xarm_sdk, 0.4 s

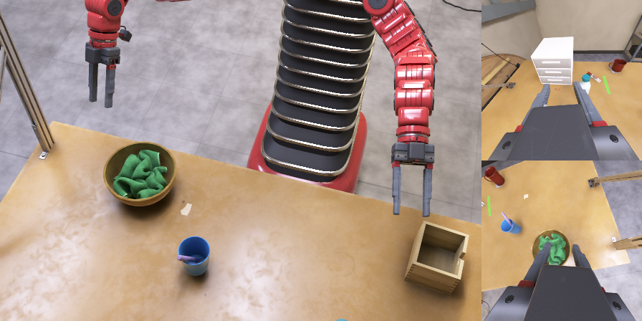R 693 -447 310, 53 2 -85, -29 -94 -21, 44. L 826 324 358, 89 19 -42, 20 -98 0, 48. Camera 1541 177 1409, -56 -17 -81, -29 96 0
right.set_servo_cartesian([693.3, -446.7, 310.4, -166.4, -29.2, -23.9])
right.set_gripper_position(468)
left.set_servo_cartesian([826.3, 323.6, 358.4, -179.7, -65.1, 11.4])
left.set_gripper_position(510)

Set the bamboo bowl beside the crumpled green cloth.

right.set_servo_cartesian([693.3, -446.9, 262.2, -166.4, -29.2, -24.4])
left.set_servo_cartesian([826.8, 323.4, 310.4, -179.7, -65.2, 11.4])
